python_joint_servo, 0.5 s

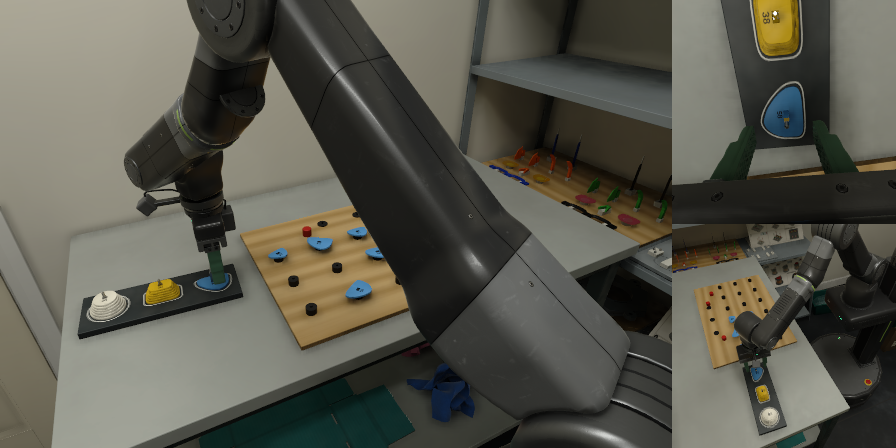R joints -28 57 64 0 59 -62, 637 228 49, 0 0 -100, 100 -1 0, 56. Torso joints 447. Base. Camera -32 250 519, 80 -31 -52, -37 -93 -2
arm.servo_j([-0.481, 0.993, 1.124, 0.000, 1.024, -1.075])
arm.gripper.move(0.056)
torso.move(0.447)
base.move(0.000, 0.000, 0.000)

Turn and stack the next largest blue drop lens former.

arm.servo_j([-0.318, 0.927, 1.175, 0.000, 1.039, -0.985])
arm.gripper.move(0.058)
